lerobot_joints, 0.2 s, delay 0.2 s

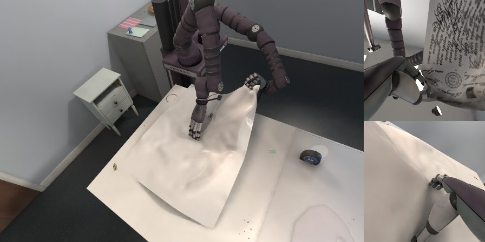R joints -7 31 -48 125 60 -22 -5, 387 -525 895, 21 -2 -98, 6 -100 3, 114, tips 14 -48 120, 21 134 124, 4 135 123, -12 134 119, -31 134 100. L joints -7 98 42 40 61 92 152, 544 -327 1093, 19 -83 52, 93 -2 -38, 0, tips 15 -34 140, 16 -43 142, 7 -38 65, -9 -36 58, -23 -35 52. Torso joints 594. Camera 664 -994 1754, -40 42 -81, 83 54 -13
{"right_j1.pos": -6.8, "right_j2.pos": 30.6, "right_j3.pos": -47.6, "right_j4.pos": 125.4, "right_j5.pos": 59.8, "right_j6.pos": -21.9, "right_j7.pos": -5.0, "right_grip.pos": 100, "right_thumb_x.pos": 14.3, "right_thumb_y.pos": -48.2, "right_thumb_z.pos": 119.5, "right_index_x.pos": 20.8, "right_index_y.pos": 133.6, "right_index_z.pos": 123.8, "right_middle_x.pos": 3.7, "right_middle_y.pos": 134.9, "right_middle_z.pos": 122.5, "right_ring_x.pos": -12.2, "right_ring_y.pos": 134.4, "right_ring_z.pos": 118.8, "right_little_x.pos": -31.0, "right_little_y.pos": 133.6, "right_little_z.pos": 100.1, "left_j1.pos": -7.3, "left_j2.pos": 98.3, "left_j3.pos": 41.7, "left_j4.pos": 40.3, "left_j5.pos": 61.1, "left_j6.pos": 92.5, "left_j7.pos": 152.1, "left_grip.pos": 0, "left_thumb_x.pos": 14.6, "left_thumb_y.pos": -34.4, "left_thumb_z.pos": 140.2, "left_index_x.pos": 15.9, "left_index_y.pos": -43.3, "left_index_z.pos": 141.6, "left_middle_x.pos": 6.9, "left_middle_y.pos": -37.8, "left_middle_z.pos": 65.3, "left_ring_x.pos": -9.0, "left_ring_y.pos": -36.2, "left_ring_z.pos": 57.7, "left_little_x.pos": -23.3, "left_little_y.pos": -35.2, "left_little_z.pos": 51.8, "t1.pos": 594.1}

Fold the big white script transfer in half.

{"right_j1.pos": -6.8, "right_j2.pos": 30.9, "right_j3.pos": -47.1, "right_j4.pos": 125.4, "right_j5.pos": 59.7, "right_j6.pos": -22.1, "right_j7.pos": -4.7, "right_grip.pos": 100, "right_thumb_x.pos": 15.5, "right_thumb_y.pos": -48.2, "right_thumb_z.pos": 120.5, "right_index_x.pos": 21.6, "right_index_y.pos": 133.3, "right_index_z.pos": 124.0, "right_middle_x.pos": 4.8, "right_middle_y.pos": 129.8, "right_middle_z.pos": 125.5, "right_ring_x.pos": -12.2, "right_ring_y.pos": 134.3, "right_ring_z.pos": 118.8, "right_little_x.pos": -31.4, "right_little_y.pos": 133.2, "right_little_z.pos": 99.7, "left_j1.pos": -7.4, "left_j2.pos": 98.3, "left_j3.pos": 41.7, "left_j4.pos": 40.3, "left_j5.pos": 61.1, "left_j6.pos": 92.5, "left_j7.pos": 152.2, "left_grip.pos": 0, "left_thumb_x.pos": 15.3, "left_thumb_y.pos": -44.4, "left_thumb_z.pos": 137.4, "left_index_x.pos": 17.4, "left_index_y.pos": -33.1, "left_index_z.pos": 137.0, "left_middle_x.pos": 6.8, "left_middle_y.pos": -37.9, "left_middle_z.pos": 65.3, "left_ring_x.pos": -9.0, "left_ring_y.pos": -36.3, "left_ring_z.pos": 57.7, "left_little_x.pos": -23.3, "left_little_y.pos": -35.0, "left_little_z.pos": 52.5, "t1.pos": 593.8}
